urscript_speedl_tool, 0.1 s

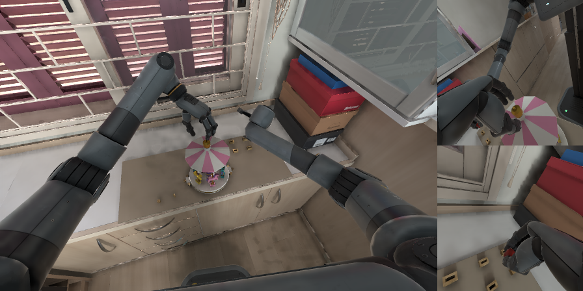R 178 618 601, -16 98 12, 61 0 79, 6, tips 17 35 123, 25 60 125, 6 55 124, -14 43 57. L -62 449 417, 11 98 -18, -93 16 32, 42, tips 17 -17 124, 26 -76 125, 6 -76 124, -13 -40 67. Base. Camera 730, 0 78 63, 100 0 0

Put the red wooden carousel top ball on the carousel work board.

speedl(in_tool([-0.038, 0.016, 0.183, -0.05, 0.06, 0.17]), a=5) # right
rq_move(255) # right
set_thumb([0.000, 0.000, 0.000]) # right
set_index([0.000, 0.000, 0.000]) # right
set_middle([0.000, 0.000, 0.000]) # right
set_ring([0.000, 0.000, 0.000]) # right
speedl(in_tool([0.003, -0.029, -0.006, -0.33, -0.15, 0.81]), a=5) # left
rq_move(145) # left
set_thumb([0.000, 0.000, 0.000]) # left
set_index([0.000, 0.000, 0.000]) # left
set_middle([0.000, 0.000, 0.000]) # left
set_ring([0.000, 0.000, 0.000]) # left
set_base([0.000, 0.000, 0.00])
